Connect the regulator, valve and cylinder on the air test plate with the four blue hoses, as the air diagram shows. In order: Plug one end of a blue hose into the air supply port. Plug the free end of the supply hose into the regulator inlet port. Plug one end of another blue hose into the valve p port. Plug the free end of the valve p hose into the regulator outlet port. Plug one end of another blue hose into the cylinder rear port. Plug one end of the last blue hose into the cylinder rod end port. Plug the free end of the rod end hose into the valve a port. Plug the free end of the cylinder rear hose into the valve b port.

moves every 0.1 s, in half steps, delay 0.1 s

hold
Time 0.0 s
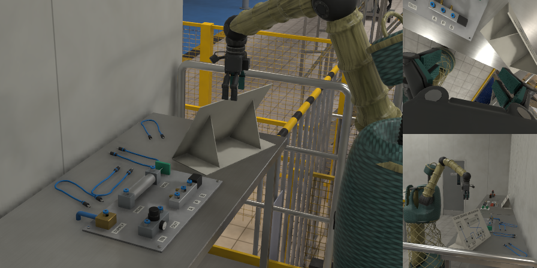C523 R531671738501600500526500597112e586570641

Re509494507
Re522488520
Re524488519
hold
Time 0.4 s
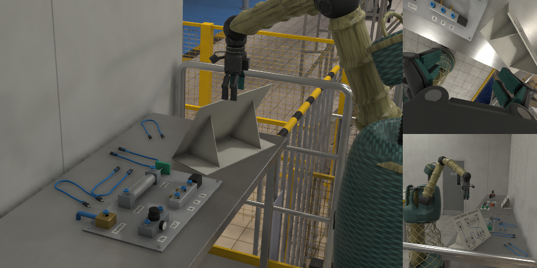C523 R531671739501600500526500597112e589568644

hold
hold
R500498498
hold
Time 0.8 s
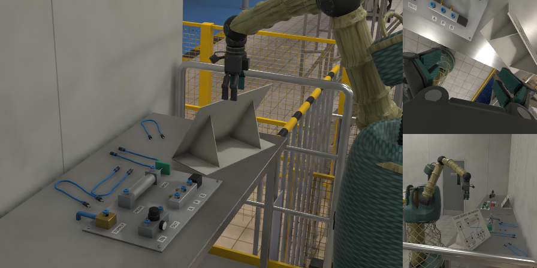C523 R531671738501600500526500597112e590568644

hold
B500500502
B500500507
B500500513
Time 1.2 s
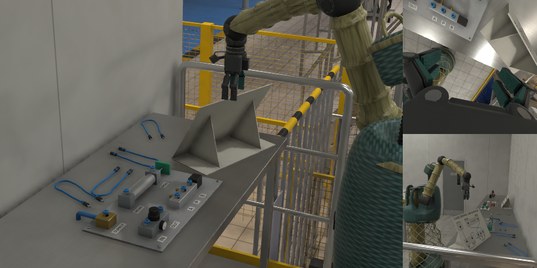C523 R530671738501600500525500597112e589568644

B500500519
B500500525
R498500496 B500500531
B500500537
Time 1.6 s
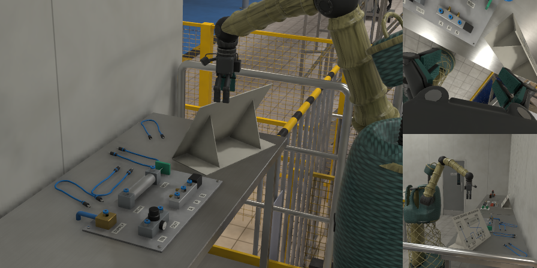C523 R520671729501600500518500598112e586568640

B500500543
B500500548
B500500553
B500500557
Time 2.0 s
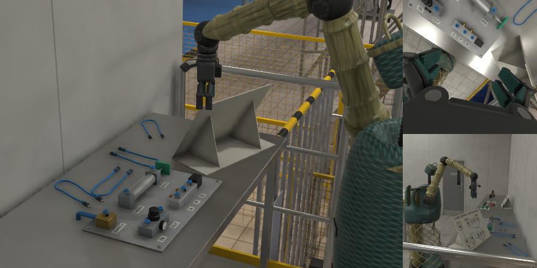C523 R502671710501600500504500600112e580568631

B500500562
R500500498 B500500567
B500500571
R500498496 B500500573
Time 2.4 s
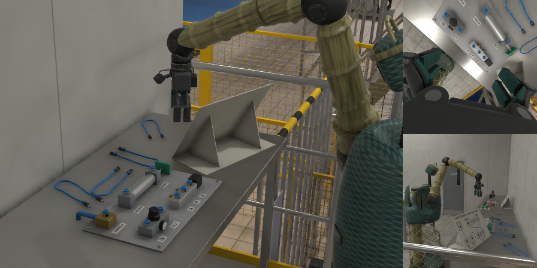C523 R482671679501600500484500599112e574568617

B500500576
B500500579
B500500582
B500500584
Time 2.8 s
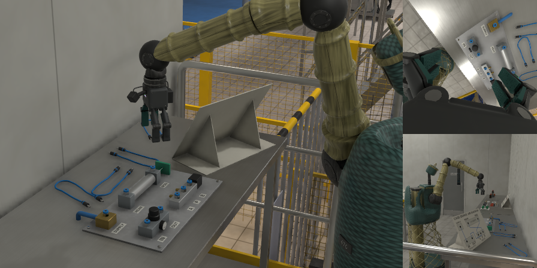C523 R467671639501600501461500592112e571568600

B500500585
B500500585
B500500586
B500500586
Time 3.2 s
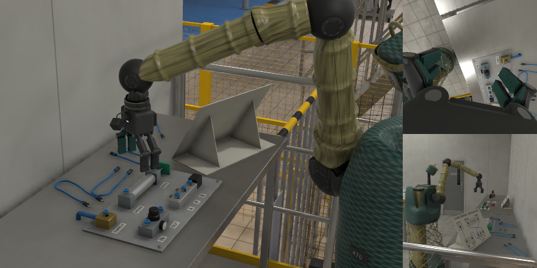C523 R461671592501600501439500579112e572568581

B500500585
B500500584
B500500583
B500500582
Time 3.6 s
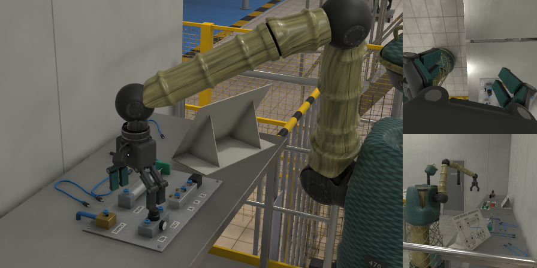C523 R468671546500600501421500561112e578568563

B500500579
B500500577
B500500574
B500500570
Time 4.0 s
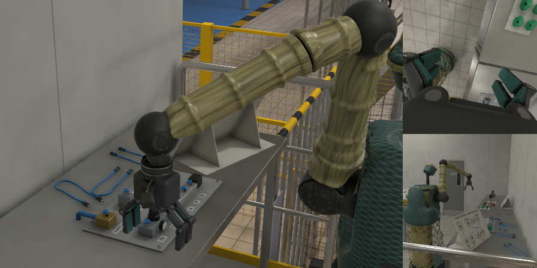C523 R484671506500600501409500541112e587568549

B500500566
B500500562
R500500502 B500500557
B500500552
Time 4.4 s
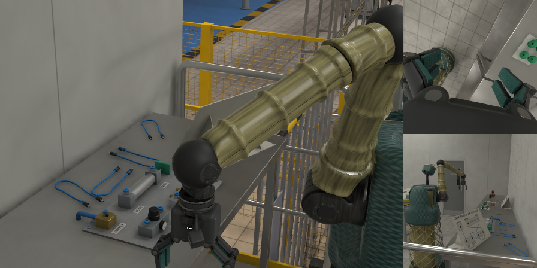C523 R504671478500600501403499524112e597568539

B500500547
B500500542
B500500537
R498500502 B500500531
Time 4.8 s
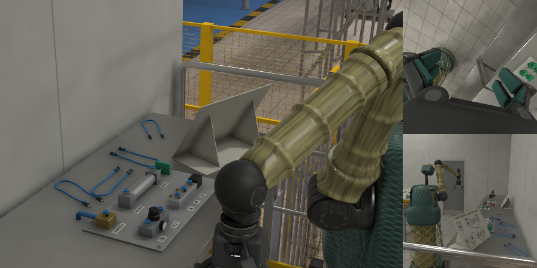C523 R520671461500600501401499511112e604568533

B500500525
B500500519
B500500512
R498498502 B500500506
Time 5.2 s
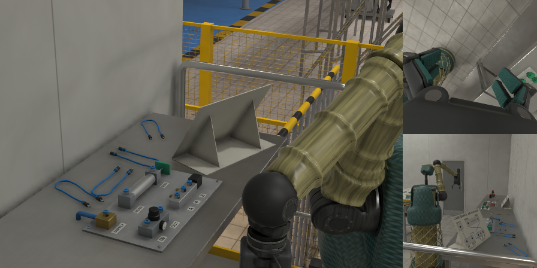C523 R528671454500600501400499505112e608568531

B497500502
B490500500
B479500499
B469500499
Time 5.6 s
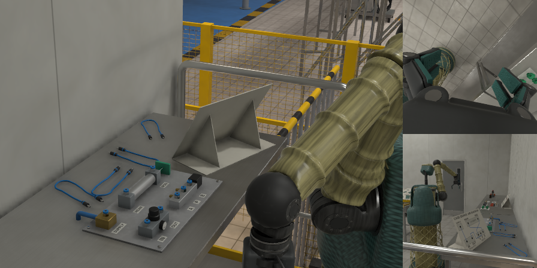C523 R528672457500600501400500504112e608568536

B460500499
B451500499
B443500499
B438500499
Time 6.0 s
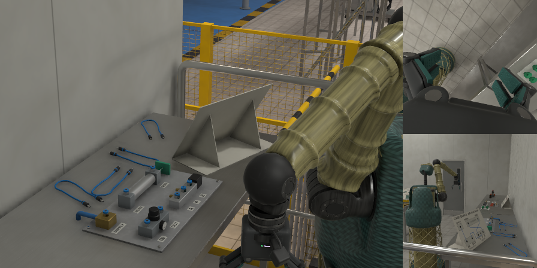C523 R529671478500600501400500505112e609568556

B434500499
B432500499
R502500500 B432500499
B433500499
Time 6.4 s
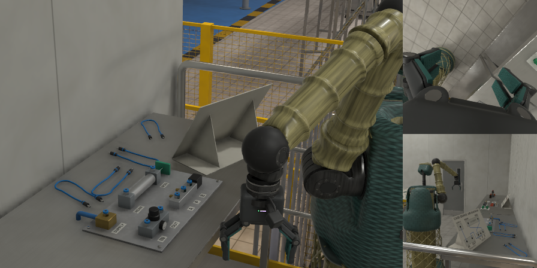C523 R530671508500600501400500505112e610568585

B436500499
B441500499
B447500499
B455500499
